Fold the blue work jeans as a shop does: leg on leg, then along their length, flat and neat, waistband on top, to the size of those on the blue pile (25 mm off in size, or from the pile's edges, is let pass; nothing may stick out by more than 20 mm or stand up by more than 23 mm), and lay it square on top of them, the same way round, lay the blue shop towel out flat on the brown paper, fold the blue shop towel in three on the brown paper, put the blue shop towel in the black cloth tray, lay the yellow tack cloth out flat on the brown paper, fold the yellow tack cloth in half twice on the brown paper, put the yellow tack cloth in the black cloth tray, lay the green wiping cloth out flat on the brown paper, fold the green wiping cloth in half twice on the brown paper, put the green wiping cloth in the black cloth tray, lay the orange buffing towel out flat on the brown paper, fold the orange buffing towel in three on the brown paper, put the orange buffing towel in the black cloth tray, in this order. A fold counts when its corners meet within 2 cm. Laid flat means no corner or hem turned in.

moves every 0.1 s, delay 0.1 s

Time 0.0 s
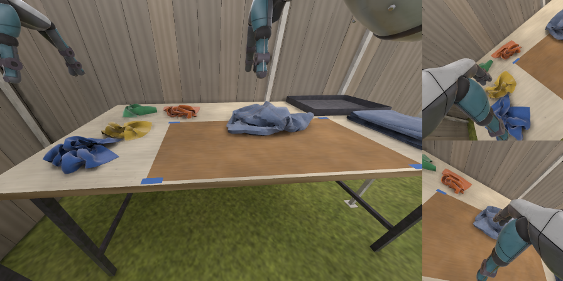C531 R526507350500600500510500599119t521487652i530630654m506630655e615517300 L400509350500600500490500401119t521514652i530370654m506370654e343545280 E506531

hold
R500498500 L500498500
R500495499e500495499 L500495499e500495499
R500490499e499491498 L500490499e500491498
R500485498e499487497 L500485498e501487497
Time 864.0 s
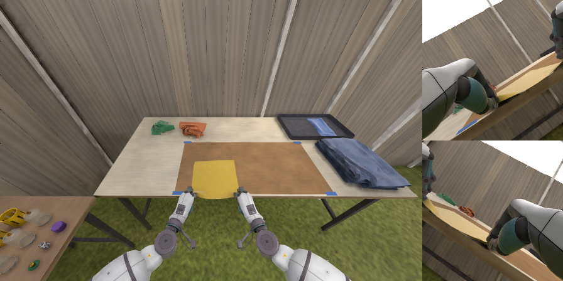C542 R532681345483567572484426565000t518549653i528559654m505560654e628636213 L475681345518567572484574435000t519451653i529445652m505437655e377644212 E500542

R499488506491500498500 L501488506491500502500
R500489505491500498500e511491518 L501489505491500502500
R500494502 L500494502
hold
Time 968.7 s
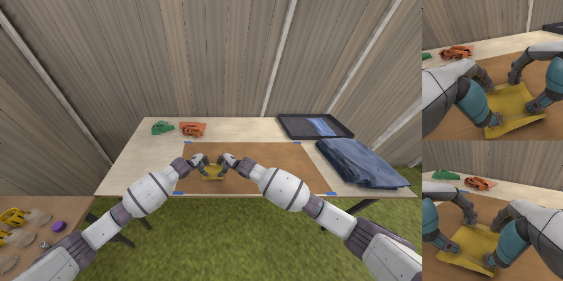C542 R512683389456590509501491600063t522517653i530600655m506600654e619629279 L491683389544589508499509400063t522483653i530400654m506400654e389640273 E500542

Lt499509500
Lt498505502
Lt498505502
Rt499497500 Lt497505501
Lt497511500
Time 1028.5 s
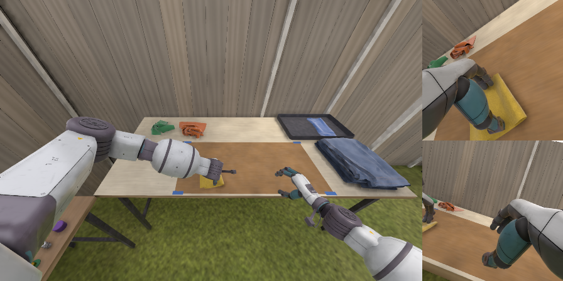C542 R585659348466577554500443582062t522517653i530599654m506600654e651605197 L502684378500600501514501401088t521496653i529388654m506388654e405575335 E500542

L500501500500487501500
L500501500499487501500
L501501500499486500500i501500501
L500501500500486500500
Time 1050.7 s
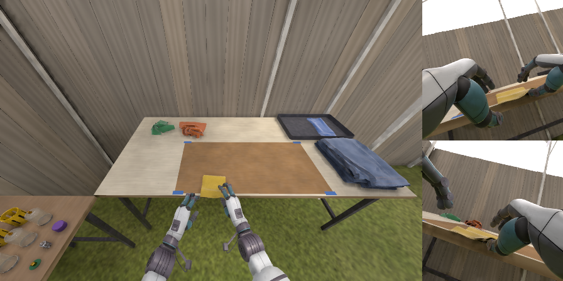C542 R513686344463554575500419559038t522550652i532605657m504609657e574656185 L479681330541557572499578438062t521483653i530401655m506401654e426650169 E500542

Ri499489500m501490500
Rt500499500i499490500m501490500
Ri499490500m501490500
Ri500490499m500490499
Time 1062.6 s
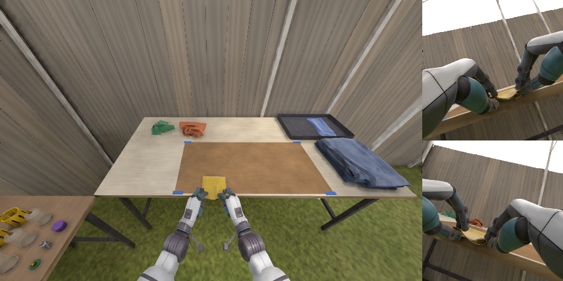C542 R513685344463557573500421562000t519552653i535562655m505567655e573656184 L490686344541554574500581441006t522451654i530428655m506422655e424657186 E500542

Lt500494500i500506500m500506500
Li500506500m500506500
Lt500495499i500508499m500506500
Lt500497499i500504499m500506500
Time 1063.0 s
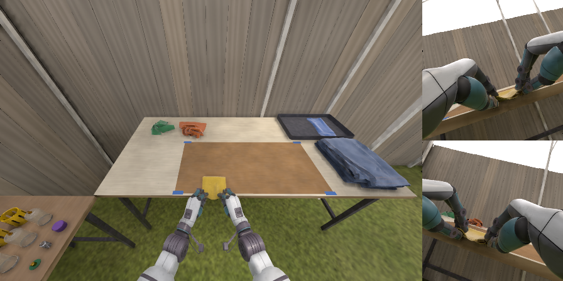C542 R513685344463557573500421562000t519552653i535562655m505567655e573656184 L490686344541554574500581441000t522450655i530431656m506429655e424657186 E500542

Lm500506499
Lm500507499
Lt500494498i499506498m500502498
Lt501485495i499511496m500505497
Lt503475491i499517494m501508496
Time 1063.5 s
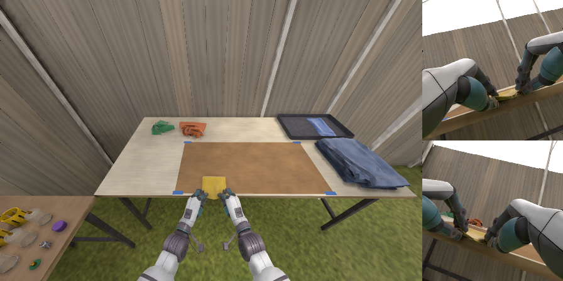C542 R513685344463557573500421562000t519552653i535562655m505567655e573656184 L490686344541554574500581441000t521451655i530432656m506432656e424657186 E500542

Lt504469487i499522491m501510495
hold
hold
R501496503498500500500 L501495503496500500500i493517493
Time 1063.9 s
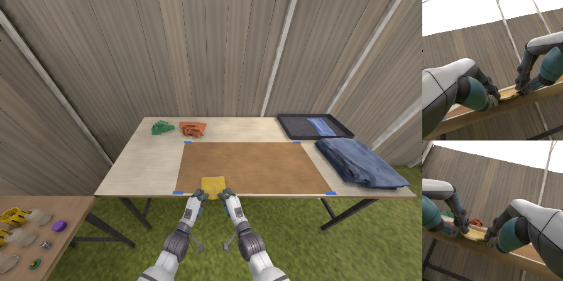C542 R513685344463557573500421562000t519552653i535562655m505567655e573656184 L490686344541554574499581441000t521447654i536436655m506433654e424657186 E500542

R501491505495500500500 L501488506493500500500i491516493
R501489507494500500500 L500485508492500499500
R501490507494500500500 L499485508491500499500
R502489508493500500500 L499486508492500500500i499519491
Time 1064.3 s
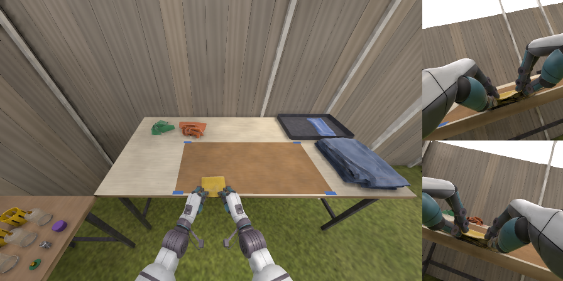C542 R513682345463561570500425566000t519552653i535562655m505567655e571657184 L490682346541560569500576435000t518447653i530435655m506433654e426658187 E500542

R503488509493500500500 L499488509493500501500t507473489
R503488510493500499500 L499489511493500500500
R502489510493500499500 L499488512493500500500i493516493
R502488511493500500500 L499488511493500500500e516505510
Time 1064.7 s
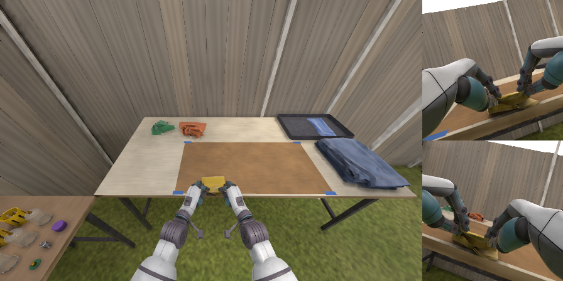C542 R514677349463568563500432574000t519552653i535562655m505567655e568658187 L490677349541567562500568426000t521446653i538437654m506433654e430659190 E500542

R502488511493500500500e487506512 L499488510493500500500
R503489511494500500500i494483492 L499488510494499500500i494518492
R502489511493500500500e497506517 L499488511494499501500i495519492e510505515
R503489512493501499500e506505521 L499489512493500501500
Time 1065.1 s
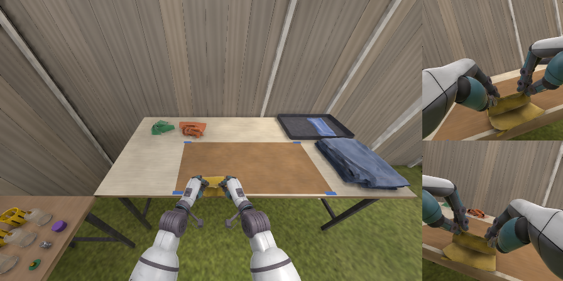C542 R514673353462574555500440580000t520553653i535562655m505567655e564661193 L490672353541573554500560420000t519445653i532434655m506433654e437661194 E500542

R503490513493501499500e512505525 L498490513492500500500e492505525
R503491513492500500500e517504527 L497491514492500500500e484505528
R502492513492500500500e520502530 L497491514493500501500e482504529
R503491514493500499500e521501531 L498490513493500501500e480502530
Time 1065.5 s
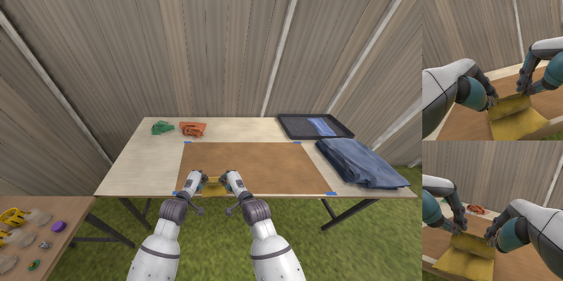C542 R514668358462580547501450586000t520553653i537562655m505566655e568662203 L490668358541579546500550414000t517445653i529434656m506432655e435663204 E500542

R504491514493500499500 L497491513492500500500e477501532
R503491513492500500500i492483493 L497492513492500500500e476500534
R503492514492500500500 L497492514492500501500i500521491e476499536
R503493515492500499500i493482492 L497493515492500500500
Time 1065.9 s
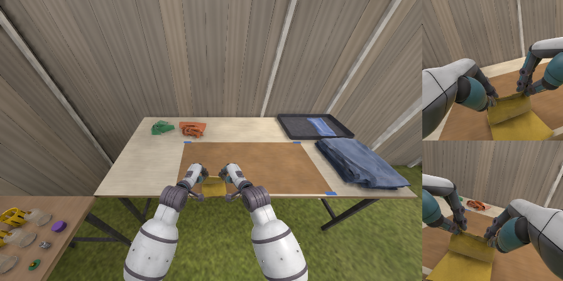C542 R515665363462585538501460591000t520553653i536563655m505566655e572664215 L490665363541584537500540408000t517445653i529434656m506432655e427664218 E500542

R503493515491499499500i496480491e506499533 L497494516492500500500m501511495e484497536
R502494515491499500500e513497536 L498494516491500500500t504474489i491517493
R502494515492500500500 L498494515492500501500i490515493
R502498509495500499500i494482492 L499497509495501500500i491517493
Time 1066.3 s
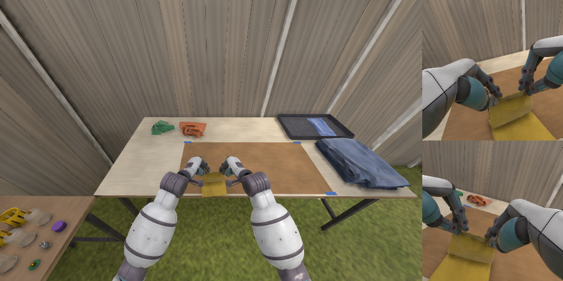C542 R515662369462589527500471596000t520553653i535564655m505566655e574663230 L490662370541587526500529404000t521445653i538436655m506433655e422663233 E500542

R502498503i493482492 Li495520491
hold
hold
R500500500500500500500 L499500499500500500500
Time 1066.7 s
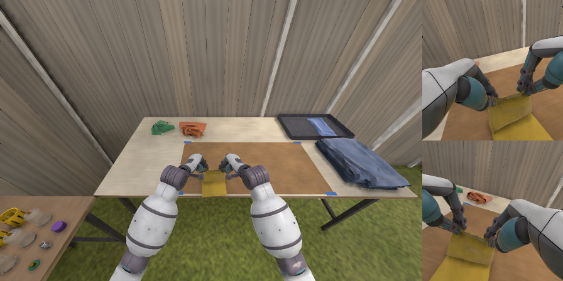C542 R515661371463590522500476597000t521553653i536563655m505566655e575663235 L491661372541588522500524403000t517445653i527432656m505432655e422663238 E500542

hold
hold
hold
hold
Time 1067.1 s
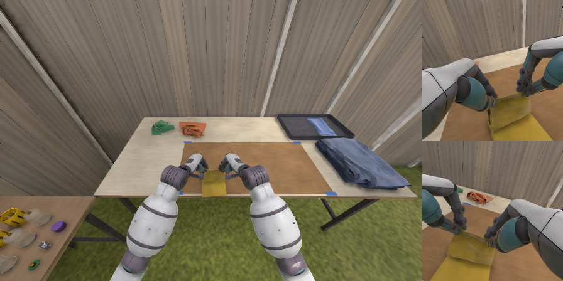C542 R515661371463590522500476597000t521553653i536564655m505566655e574663234 L491661371542588522500524403000t516446653i526432656m505432655e422663237 E500542

hold
hold
hold
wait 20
R501497507497500500500 L499497507497500500500
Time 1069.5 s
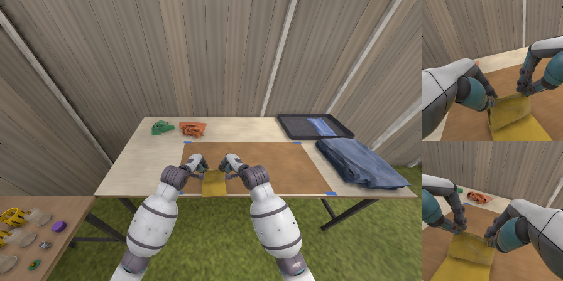C542 R515661371463590522500476597000t521553653i536564655m505566655e574663235 L491661371542588522500524403000t517446653i526432656m505432655e422663237 E500542

R502493514493500500500 L499494514493500501500
R502491518492500500500 L499493519492500501500
R501494518492500500500 L499496518492501501500e490491536
R501497517493500500500e509492531 L499498517493501501500e480489535
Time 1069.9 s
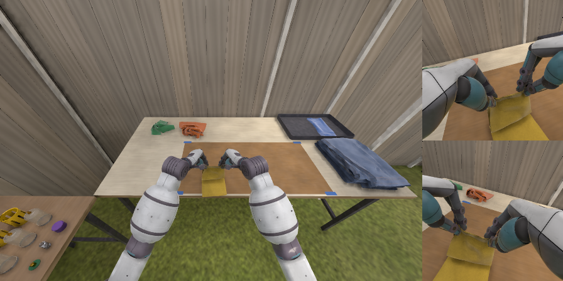C542 R515659376462592514500485599000t521553653i536564655m505566655e573662244 L491659377541590513500515401000t517446653i526432656m505432655e423662246 E500542

R501500516494500500500e519489529 L498501517494500500500
R502504516495500500500 L498504517495500500500
R502505518496500500500 L499505517495500500500
R501505518495500500500 L498505517495500501500
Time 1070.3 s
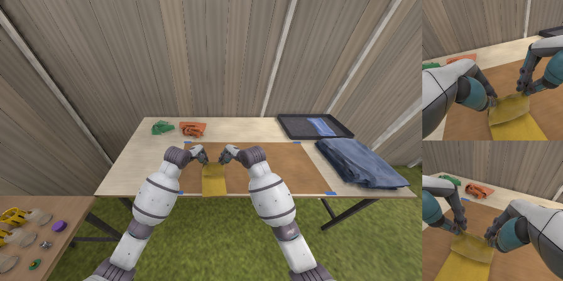C542 R515660383462592506500494600000t521553653i536564655m505566655e577659256 L491660384541591505499506400000t517446653i526432656m505432655e420658259 E500542

R501503518495500499500 L498504518496500500500
R501503517496500499500 L498504518496500500500
R501505517496500500500 L499505518495500501500
R501505517495500500500 L499505517495500501500
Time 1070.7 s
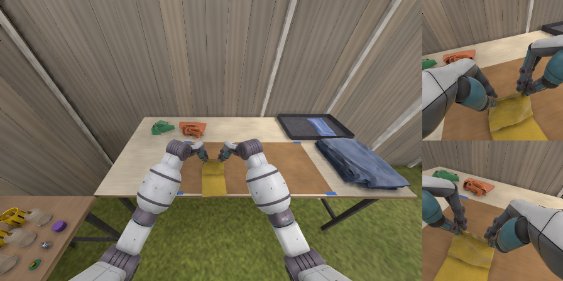C542 R515661390463593499500501600000t521554653i536564655m505566655e576656265 L491662391541591498499499400000t517445653i526432656m505432655e422656268 E500542

R501505517495500500500 L499505517496499500500
R501506517496500500500 L498505517496499500500
R501505517497500500500 L498506516496500500500e499492518
R501505517497500500500e500493517 L499505517497500501500e491489521
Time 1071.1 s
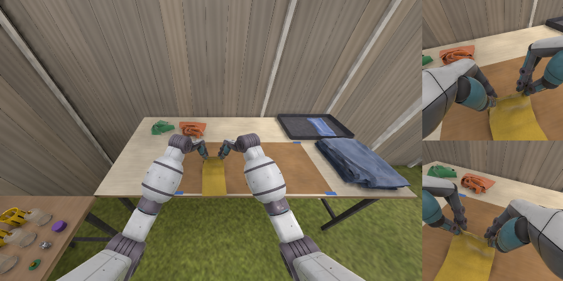C542 R515664397462592492500508600000t521554653i536564655m505566655e573653274 L491664398541591492499492400000t517445653i526431656m505432655e424653276 E500542

R501506516497501500500e508489519 L498506518497500501500e487486522
R501506517497501500500e514486520 L498506518497500500500
R502506517497500500500 L499505517497500500500
R502507516496500500500 L499507516496500500500
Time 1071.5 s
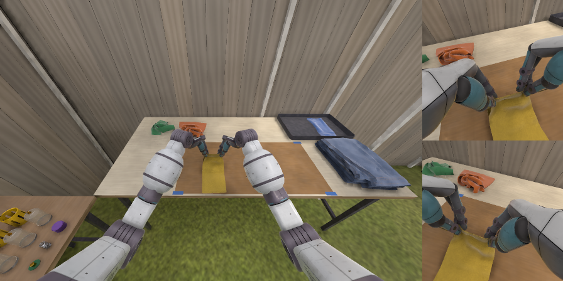C542 R515666404463592488501513599000t521554653i536564655m505566655e576649282 L491666405540591487499487401000t517445653i526431656m505432655e422648285 E500542

R501505516497500500500 L499506516497500500500
R501503510 L498503511
hold
R501500500500500500500
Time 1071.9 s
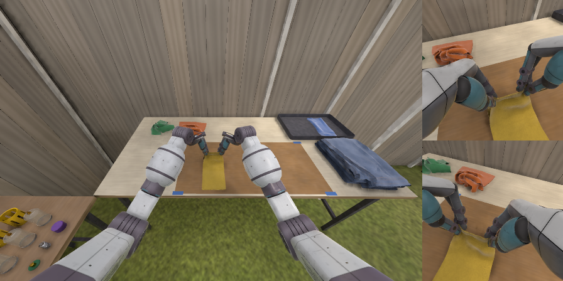C542 R515668409462591484500517598000t521554653i536564655m505566655e575645288 L491668409541590484499483402000t517445653i526431656m505432655e424645290 E500542

R501499500
hold
hold
hold
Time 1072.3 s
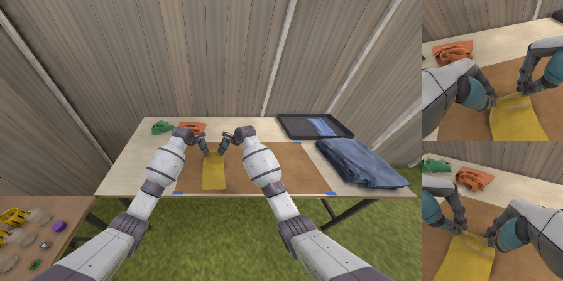C542 R515667409462591484500517598000t521554653i536564655m505566655e574645288 L491668409541590484499483401000t517445653i526431656m505432655e424645290 E500542

hold
R501497494502500500500 L498497495501500500500
R500493489503500500500 L498493489503500500500
R500492486504500500500 L498492486504500500500
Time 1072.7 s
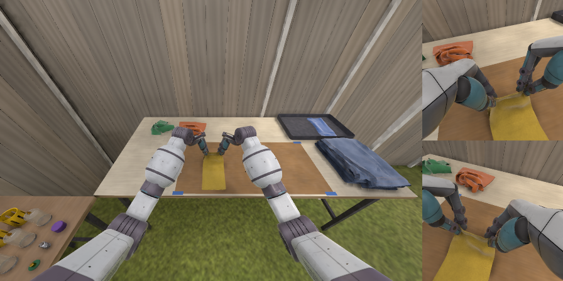C542 R515666407462592485500516599000t521554653i536564655m505566655e575646287 L491667408541590485499484401000t517445653i526431656m505432655e423645289 E500542

R501491486504500500500 L498492486504500500500
R501492487503500500500 L498492487503500500500
R501492488503500500500 L498493488503500500500
R501492487504500500500 L498492488504500500500e490504489
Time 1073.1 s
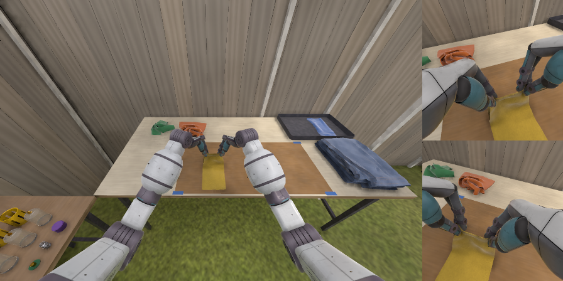C542 R515662402463592491500510599000t521554653i536564655m505566655e577649282 L491663402541591490499490401000t517445653i526431656m505432655e421648284 E500542

R501492486504500500500 L498492487504500501500
R501492486505500500500 L498492486504500500500
R501492486505500500500 L499492486505500500500
R501493486505500500500 L499494485505500500500
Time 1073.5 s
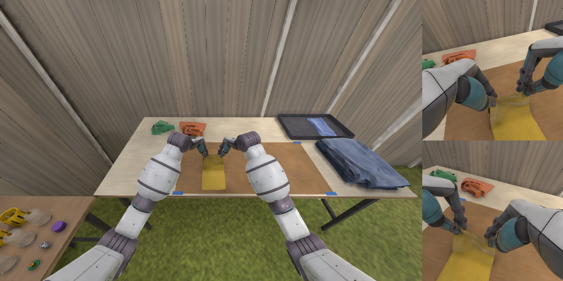C542 R515659396463593497501503600000t521554653i536564655m505566655e579651275 L490659397541591496499496400000t517446653i526432656m505432655e418650278 E500542

R502493486505500500500 L498493486505500500500
R501493486505500500500 L498494486505500500500
R501494485505500500500 L499494487505500500500
R501495485505500500500 L499497486505500500500
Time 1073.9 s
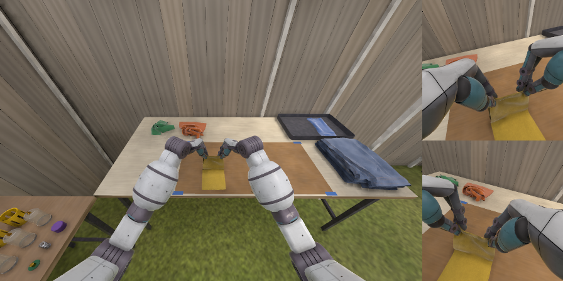C542 R514655390463593504501496600000t521554653i536564655m505566655e581654268 L490656391541591504499504400000t517446653i526432656m505432655e415653271 E500542

R501499485506500500500 L499499485506500500500
R501502484507499500500 L499503483507500500500
R501504483507499500500 L499504483508500500500
R501504483507500500500 L499504484508500500500
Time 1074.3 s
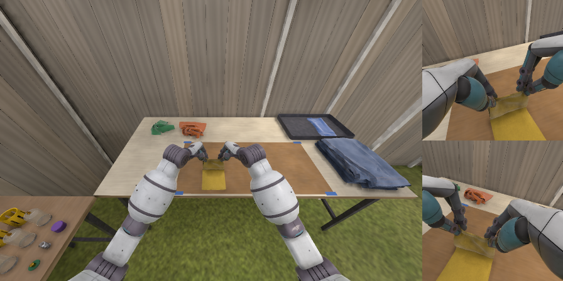C542 R514655383463592513500486599000t521553653i536564655m505566655e583656259 L490656384541590512500514401000t517446653i526432656m505432655e413656262 E500542

R501504484508500500500 L499505484507501500500
R501506484508500500500 L498506484507500500500
R501507485508500500500 L498507485508500500500
R502509485508500500500 L499508486508500500500
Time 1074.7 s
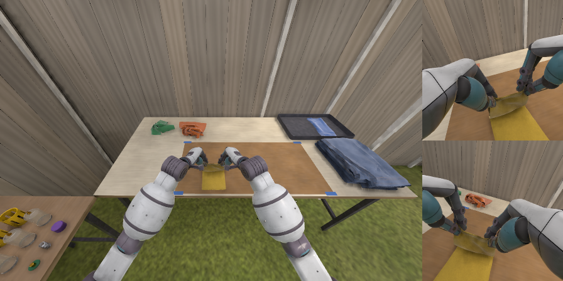C542 R514657377463590523500475597000t521553653i536564655m505566655e585659247 L490657378541588522500524403000t517446653i526432656m505432655e411658250 E500542

R502509486508500501500 L499510486508500500500
R501510486507500500500 L499511486508500500500
R501510486507500500500 L498510486508500501500
R501511486508500500500 L498511487508500501500
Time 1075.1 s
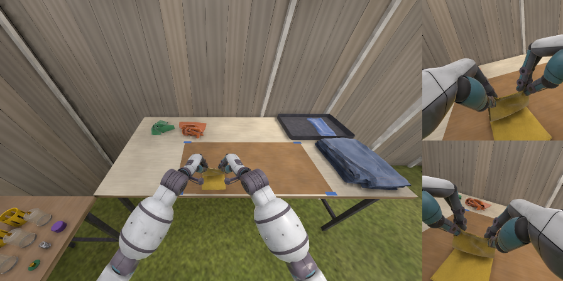C542 R514660371463587533500465594000t521553653i536564655m505566655e585660234 L490661372541585532499535407000t517446653i526432656m505432655e410660238 E500542

R501512487509500500500 L499512488508500500500
R501513488509500500500 L498513488508500500500
R501514489508500500500 L498514489509500500500
R501514489508500500500 L498515490509500500500
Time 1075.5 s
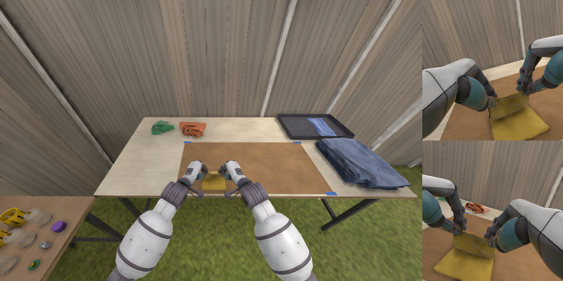C542 R514665367463582543500454589000t521553653i536564655m505566655e585661221 L490665367541581542499546411000t517447653i526432656m505432655e411661226 E500542

R501514490509500500500 L498515490509500500500
R501515490509500500500 L498515490509500500500
R501516491509500500500 L499517492509500500500
R501516492509500500500 L499517493508500500500
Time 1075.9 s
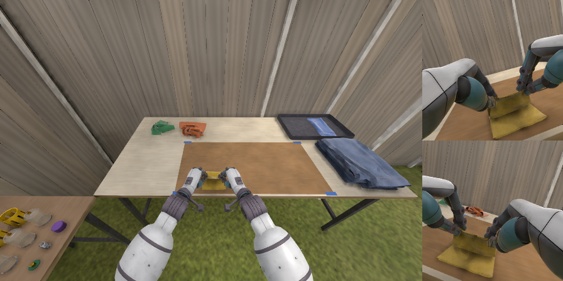C542 R514671363463576553500443582000t521553653i536564655m505566655e582661210 L490671363541575552499557418000t517447653i526432656m505432655e413661215 E500542

R501515494508500500500 L499515494508500500500
R501510496 L499510496
hold
hold
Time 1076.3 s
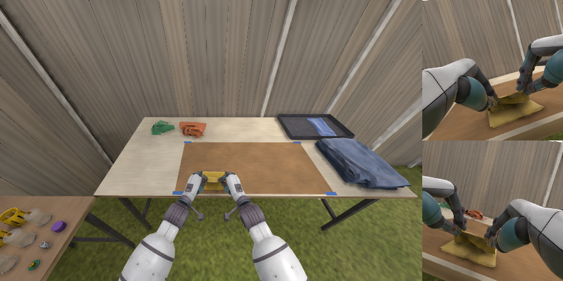C542 R514675361463571560501436577000t521553653i536563655m505566655e578661203 L490676362541570558499564423000t517447653i526432656m505432655e418661207 E500542

hold
R501501499
hold
hold
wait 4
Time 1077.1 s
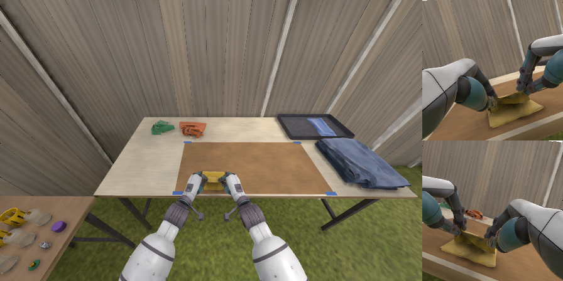C542 R514676361463571560501436577000t521553653i536564655m505566655e578661203 L490676362541570558499564423000t517447653i526432656m505432655e418661207 E500542

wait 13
R501493507496500500500 L499494507496500500500
R501487514492500500500 L499487514492500500500
R501483518490499500500 L499483518490500501500
R502485518489499500500 L499485518489500501500
